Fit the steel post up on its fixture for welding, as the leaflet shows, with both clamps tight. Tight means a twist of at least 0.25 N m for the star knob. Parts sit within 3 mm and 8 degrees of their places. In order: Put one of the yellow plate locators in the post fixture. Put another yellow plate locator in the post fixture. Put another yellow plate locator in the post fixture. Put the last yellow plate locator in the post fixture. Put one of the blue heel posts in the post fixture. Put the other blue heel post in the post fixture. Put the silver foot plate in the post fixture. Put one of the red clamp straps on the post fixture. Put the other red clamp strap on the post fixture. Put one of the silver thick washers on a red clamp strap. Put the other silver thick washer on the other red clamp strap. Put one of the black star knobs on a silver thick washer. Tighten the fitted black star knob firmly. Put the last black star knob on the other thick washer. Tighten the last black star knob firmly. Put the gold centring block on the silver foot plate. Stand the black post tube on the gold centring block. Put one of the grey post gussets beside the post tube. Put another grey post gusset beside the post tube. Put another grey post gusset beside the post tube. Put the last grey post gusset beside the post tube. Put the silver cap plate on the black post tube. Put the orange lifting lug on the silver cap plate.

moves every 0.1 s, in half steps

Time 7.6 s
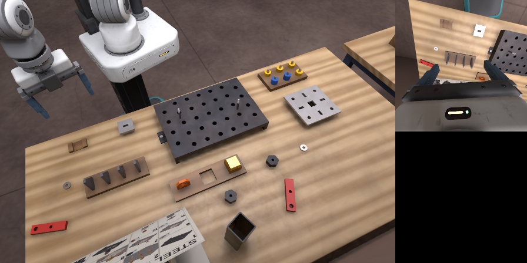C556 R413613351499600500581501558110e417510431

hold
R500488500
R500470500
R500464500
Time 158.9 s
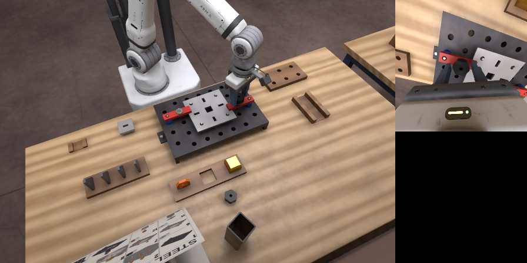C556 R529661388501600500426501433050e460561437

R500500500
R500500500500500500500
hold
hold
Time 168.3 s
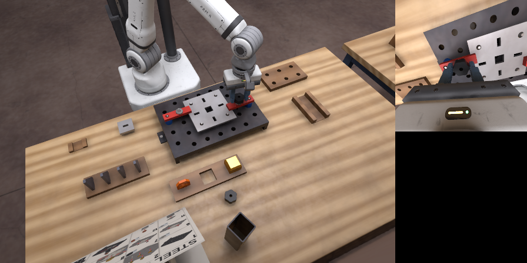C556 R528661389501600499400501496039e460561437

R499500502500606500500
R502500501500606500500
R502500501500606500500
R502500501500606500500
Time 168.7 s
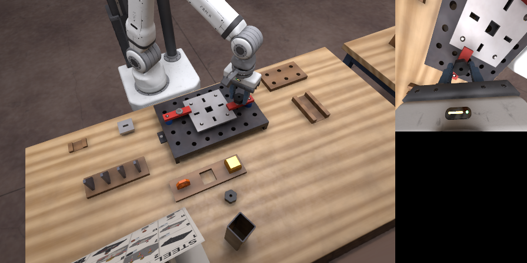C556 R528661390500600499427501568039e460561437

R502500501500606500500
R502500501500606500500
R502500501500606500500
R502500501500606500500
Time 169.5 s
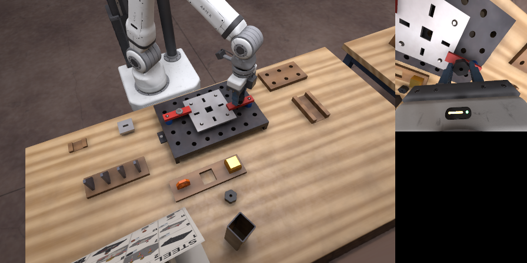C556 R530661391499600500568501573039e461561437

R501500498500606500500
R501500498500606500500
R501500498500606500500
R501500498500606500500
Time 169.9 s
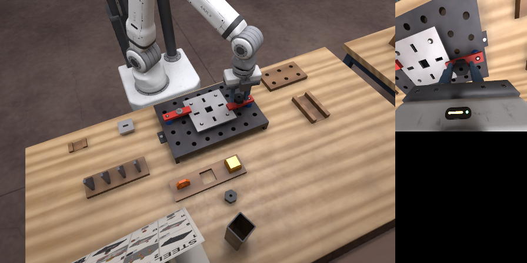C556 R531661390499600501600501503039e461561437

R501500498500606500500
R501500498500606500500
R500500497500606500500
R498500499500606500500
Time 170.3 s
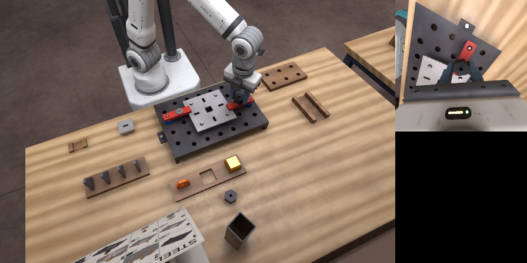C556 R531661389500600501572501431039e461561437

R498500499500606500500
R498500499500604500500
R498500499500604500500
R497500500500606500500
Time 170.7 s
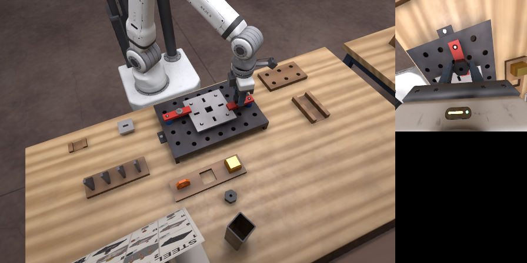C556 R530661388501600501503501400039e461561437

R497500500500600500500
R497500500500562500500
R497500500500522500500
hold
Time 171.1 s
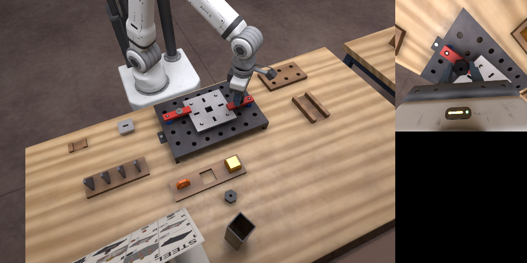C556 R529661388502600500456501410039e460561437

hold
R499500502502500501514
R499500502502500501510
hold
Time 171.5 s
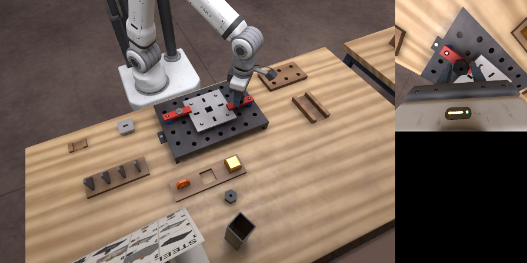C556 R529661388501600501456501410049e461561437

hold
R498500499500492500500
R500500500500456500500
R500500500500416500500
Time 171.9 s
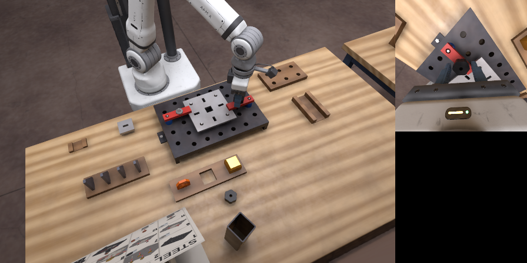C556 R529661388501600501477501403049e461561437

R500500500500398500500
R500498500500396500500
R500498500500394500500
R500500500500394500500
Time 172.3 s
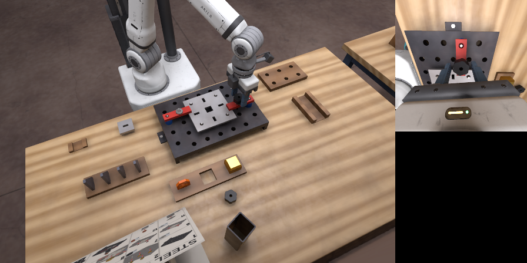C556 R530661388500600501553501415049e461561437

R500500500500394500500
R500500500501394498500
R500500500501394498500
R500500500500396500500
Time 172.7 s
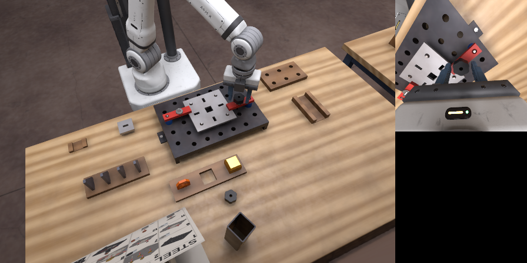C556 R531661389500600501597501477049e461561437

R500498500500396500500
R500498500500394500500
R500500500500394500500
R500500500500394500500
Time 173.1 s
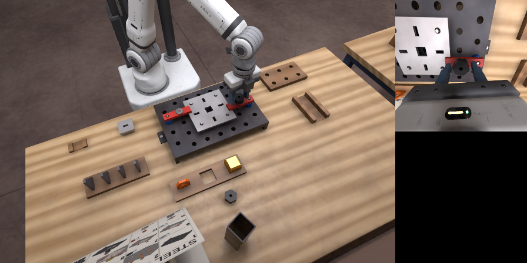C556 R530661391499600500585501553049e461561437

R500500500500394500500
R500500500500396500500
R500500500500396500500
R500500500500394500500
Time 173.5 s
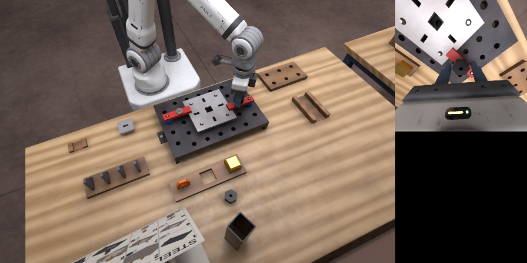C556 R529661391499600500523501597049e461561437

R500500500498394499500
R501500498498394499500
R500500500500394500500
R500500500500396500500
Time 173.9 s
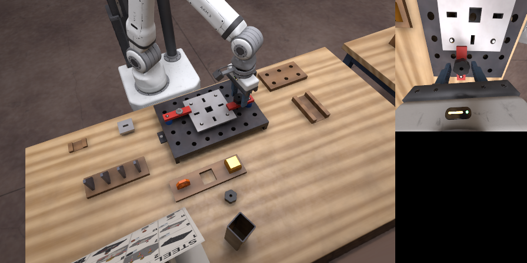C556 R528661390500600499447501585049e461561437

R500500500500396500500
R498500499500394500500
R498500499500394500500
R499498502500394500500
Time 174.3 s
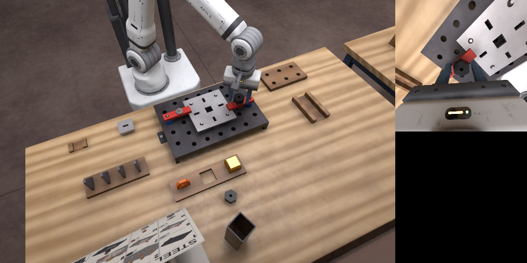C556 R528661389501600500403501522049e461561437

R499498502500394500500
R500500500498396499500
R500500500498396499500
R500500500500402500500
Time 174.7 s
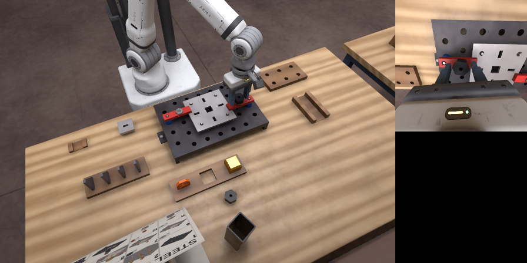C556 R528661388501600500415501447049e460561437

R500500500500438500500
R500500500500478500500
R499500502500496500500
R500500500500500500486
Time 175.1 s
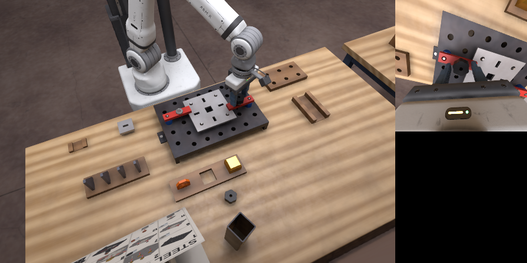C556 R528661388501600500426501432049e461561437

hold
hold
hold
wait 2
R500500500500544500500
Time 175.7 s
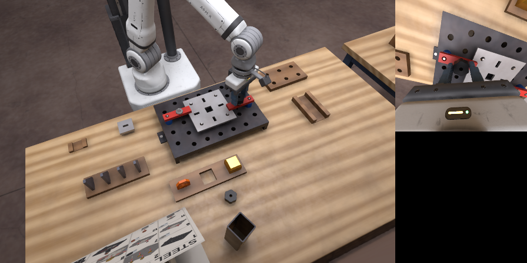C556 R529661388501600500426501433039e461561437

R500498500500588500500
R500498500500604500500
R500498500500604500500
R500498500500606500500
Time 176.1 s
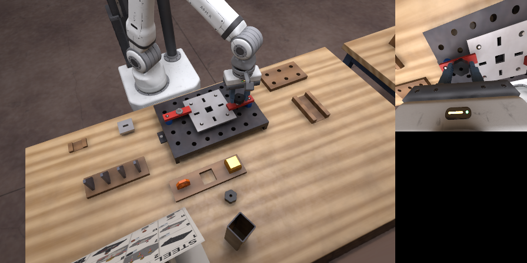C556 R528661389501600499400501497039e461561437

R500498500500606500500
R500498500500606500500
R500498500500606500500
R501498498500606500500
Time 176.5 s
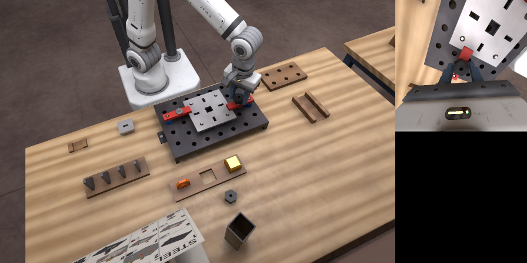C556 R528661390500600499427501569039e461561437

R501498498500604500500
R501498498500604500500
R501498498500606500500
R501498498500606500500
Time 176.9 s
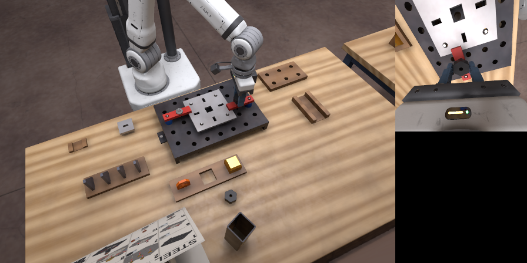C556 R529661391499600499497501600039e461561437

R501498498500606500500
R501498498500606500500
R501498498500606500500
R500498500500606500500
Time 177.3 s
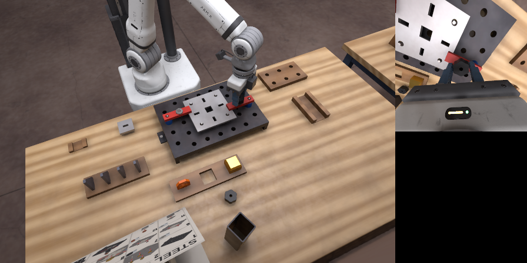C556 R530661391499600500569501573039e461561437

R500498500500606500500
R500498500500606500500
R500498500500606500500
R500498500500606500500
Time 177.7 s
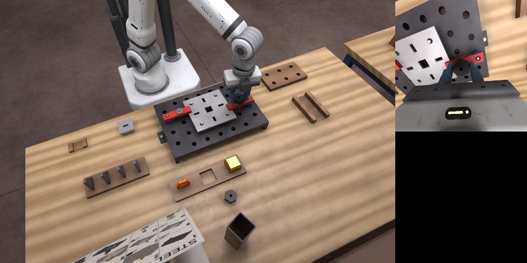C556 R531661390499600501600501502039e461561437

R500498500500606500500
R500498500500604500500
R500498500500604500500
R500498500500606500500
